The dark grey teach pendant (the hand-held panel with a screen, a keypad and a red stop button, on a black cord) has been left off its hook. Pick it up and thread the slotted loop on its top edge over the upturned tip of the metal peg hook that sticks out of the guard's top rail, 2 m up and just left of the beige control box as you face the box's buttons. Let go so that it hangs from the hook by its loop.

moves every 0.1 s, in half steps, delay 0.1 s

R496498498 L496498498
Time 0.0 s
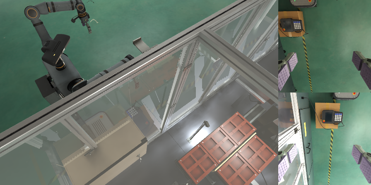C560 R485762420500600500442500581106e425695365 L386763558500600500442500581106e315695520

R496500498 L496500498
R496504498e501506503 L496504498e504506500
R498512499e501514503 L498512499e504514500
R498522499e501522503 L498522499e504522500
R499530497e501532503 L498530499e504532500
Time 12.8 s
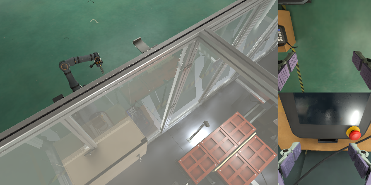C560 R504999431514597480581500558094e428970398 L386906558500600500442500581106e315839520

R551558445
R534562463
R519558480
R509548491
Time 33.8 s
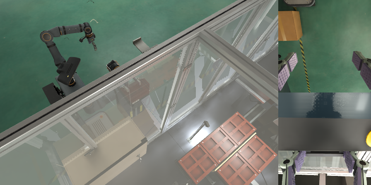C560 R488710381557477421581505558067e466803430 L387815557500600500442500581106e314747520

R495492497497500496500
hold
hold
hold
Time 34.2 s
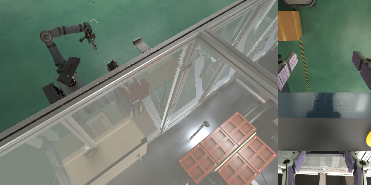C560 R488710380557476422581504558067e466803430 L387815557500600500442500581106e314747520

R496488500 L496494500
R496480500e499484502 L496484500e506484501
R494466499498500499500e499472502 L496470500e506470501
R494452499e500458500 L496456500e506454501
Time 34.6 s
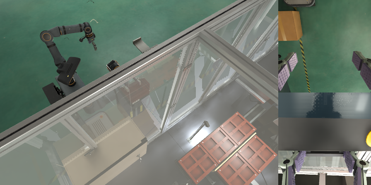C560 R488709380557476422581504558067e466803430 L387813558500600500442500581106e315747520

R494440499e500446500 L496444500e506446501
R494428499e499434502 L494434499e506438496
R494426499e499432502 L496432500e506436496
R494426499e500432500 L496430500e506436496
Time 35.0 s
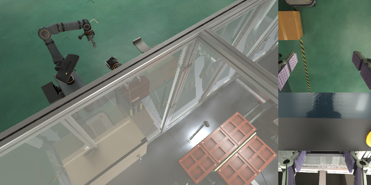C560 R488700380557476421581504558067e466795430 L387805558500600500442500581106e315740519

R496430500e500436500 L496434500e507436499
R496432498e500438500 L496436500e507438499
R496436498e501442498 L496442498e506440501
R495434497e500442500 L496442500e504440500
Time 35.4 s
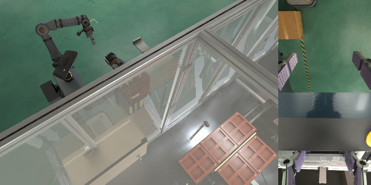C560 R488691381557476422581504558067e465785431 L387795558500600500442500581106e315730519

R494436499e500442500 L496442500e504440502
R494434499e500440500 L494440499e504440502
R494436499e500444500 L494442499e504440502
R494436499e500442500 L494440499e506440501
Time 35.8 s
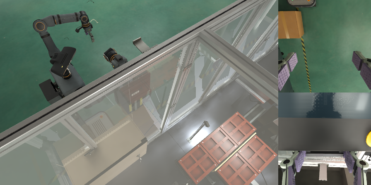C560 R488682380557476422581505558067e466776430 L387786558500600500442500581106e315721519

R494436499e500442500 L496440500e507440499
R494438499e500444500 L496442500e506440501
R495434497e500442500 L496440500e506440501
R495436497e501442498 L496442500e506440501
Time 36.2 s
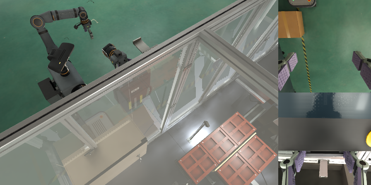C560 R488673381557476422581505558067e465767431 L387777558500600500442500581106e315712519

R494436499e501442498 L496440500e506440501
R494438499e500444500 L494442499e506440501
R494438499e500444500 L494442499e505440503
R494438499e500444500 L494444499e505440503
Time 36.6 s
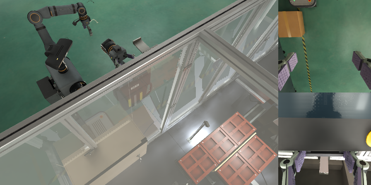C560 R488664380557476422581505558067e466758430 L387769558500600500442500581106e315704519

R494440499e501448498 L496446500e505442504
R494450499e503456499 L496456500e504446506
R494462499 L496468500e504458506
hold
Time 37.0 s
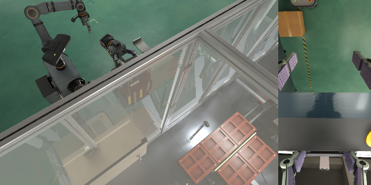C560 R488656380557476422581505558067e466750430 L387761558500600500442500581106e315695519

hold
L494494499
R496490500
hold
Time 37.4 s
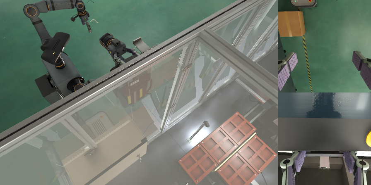C560 R488655381557476422581505558067e466748430 L387760558500600500442500581106e314692520

hold
hold
R494476499
R496456500501500498500 L496498500
R497428501503500499500
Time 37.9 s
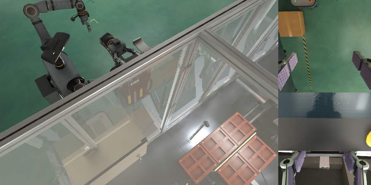C560 R488655381557476422581505558067e466748430 L387759557500600500442500581106e314692520

R497406501503498499500
R497390501503498499500
R497382501504496497500
R497380501
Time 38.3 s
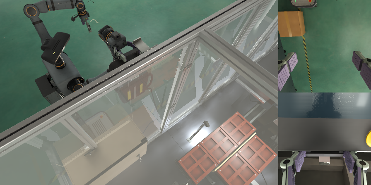C560 R489643381557479421582504558067e463735431 L387759558500600500442500581106e314692520

R499382497502496496500
R500392496
R501404494
R501424494
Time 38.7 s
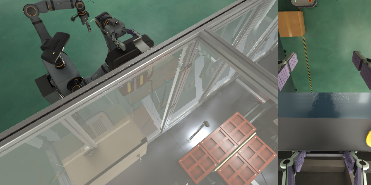C560 R490626381558482420581502559067e456717429 L387759558500600500442500581106e314692520

R499440493
hold
R495476497
hold
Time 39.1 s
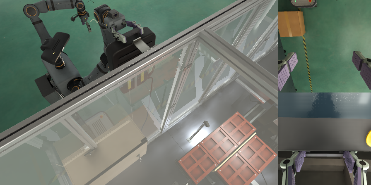C560 R491617380558481421581503559067e451708425 L387759557500600500442500581106e315692520

hold
hold
R491492500502500496500
hold
hold
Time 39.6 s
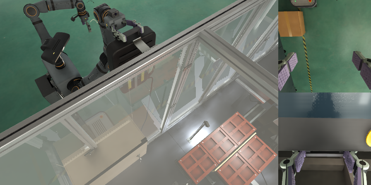C560 R491616380559481421581503559067e450707425 L387759558500600500442500581106e315692520

R492494498503500495500
hold
R495494497
R495494496
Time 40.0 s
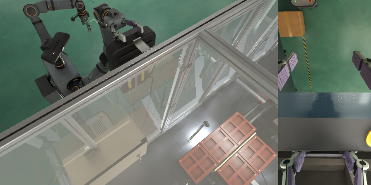C560 R491616380558481421581502559067e450707425 L387759557500600500442500581106e314692520

R499492493504500495500
R501492489
R500494487
R501494485
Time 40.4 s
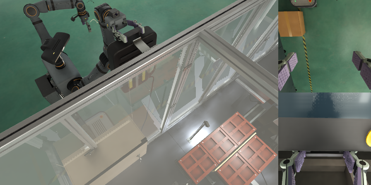C560 R492616379558482421581501559067e450707424 L387759558500600500442500581106e314692520

R501494485
R503494486
R502494487
R502494487
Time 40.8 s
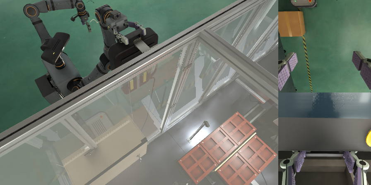C560 R493616377558482421581501559067e451707423 L387759557500600500442500581106e314692520

R502492487
R500492487
R500492487
R500494487
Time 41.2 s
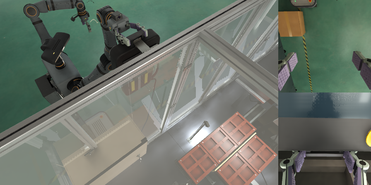C560 R495616375558482421581501559067e451707422 L387759557500600500442500581106e314692520

R500494487
R502494487
R502494487
R502494487
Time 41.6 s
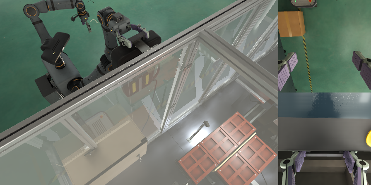C560 R496616373558482421581501559067e452707420 L387759557500600500442500581106e314692520

R500492487
R500492487
R500492487
R502494487
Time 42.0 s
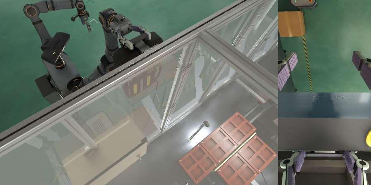C560 R498616371558482421581501559067e452706419 L387759557500600500442500581106e314692520

R502494487
R501498489
R498500490
R496504494
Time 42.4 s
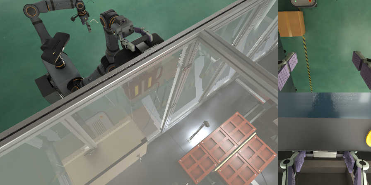C560 R499617369558482421581501559067e453706418 L387759557500600500442500581106e314692520

R495506497501500498500
R494508499
R491508500500502500500
R491508500
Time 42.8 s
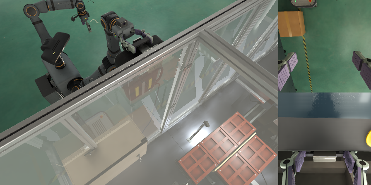C560 R500618368558482421581501559067e454708418 L387759557500600500442500581106e314692520

R491508500
R494504499498500499500
R493492501502500496500
R494492499
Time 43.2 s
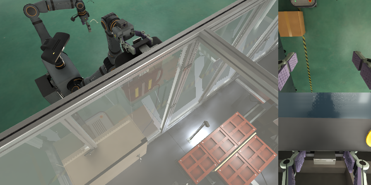C560 R500620368558481421581501559067e456710418 L387759558500600500442500581106e314692520

R494492499503500499500
hold
hold
R493494501499500497500
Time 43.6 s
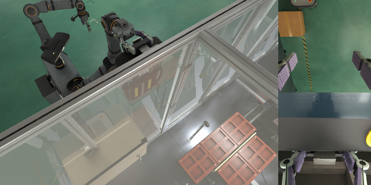C560 R500620368558483420581502559067e455709418 L387759557500600500442500581106e314692520

hold
hold
hold
hold
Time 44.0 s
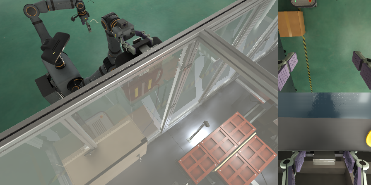C560 R500620368558482420581502559067e456710418 L387759557500600500442500581106e315692520

R491492500
R491492500501500498528
R491498500499500502500
R491500500
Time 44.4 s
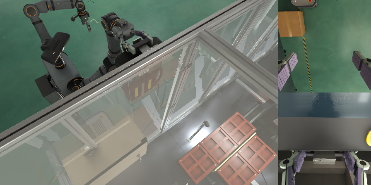C560 R499619368558482420581501559070e455710418 L387759557500600500442500581106e314692520

R496506500499500502500
hold
hold
hold
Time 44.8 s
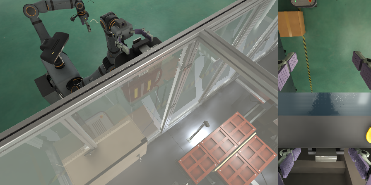C560 R499620369558482421581502559095e456710418 L386760558500600500442500581106e315692520

hold
hold
R490496502
R484496510
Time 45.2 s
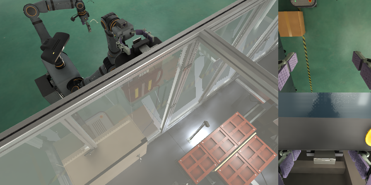C560 R499620368558482421581502559095e456710418 L387759558500600500442500581106e315692520

R477496524
R471498537
R461498552
R451498565
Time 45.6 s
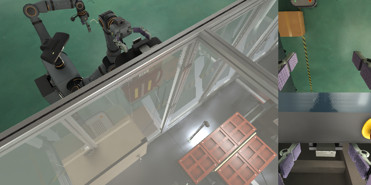C560 R496620372558482421581502559095e455710420 L386759558500600500442500581106e315692520

R442498574
R437498579
R441500571
R451498561
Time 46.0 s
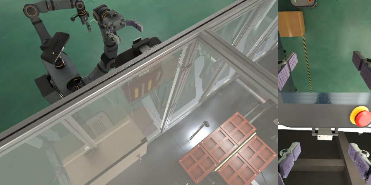C560 R488620384558482421581502559095e452711428 L386759558500600500442500581106e315692520

R466500539
hold
R491500505
hold
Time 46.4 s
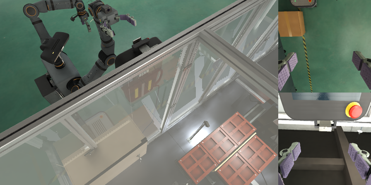C560 R483620391558482421581502559095e448711433 L386760558500600500442500581106e315692520

hold
hold
R497498496
hold
hold
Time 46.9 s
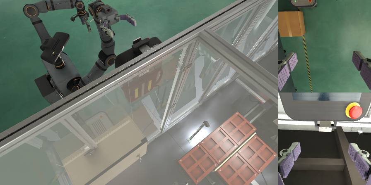C560 R483620391558482421581502559095e448711433 L386759558500600500442500581106e315692520

R496498494
hold
hold
hold
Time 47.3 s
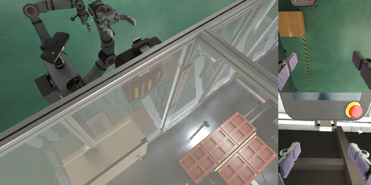C560 R482620391558482421581502559095e448711433 L386759558500600500442500581106e315692520

hold
hold
hold
hold
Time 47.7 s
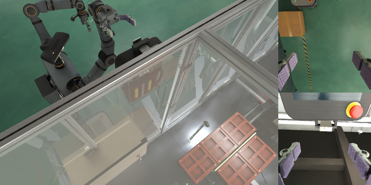C560 R482620391558482421581502559095e448710433 L386759558500600500442500581106e315692520

hold
hold
hold
hold
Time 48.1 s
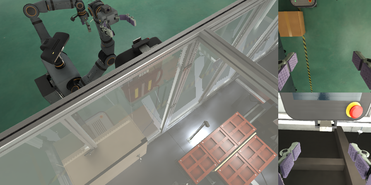C560 R482620391558482421581502559095e448710433 L386759558500600500442500581106e315692520

done
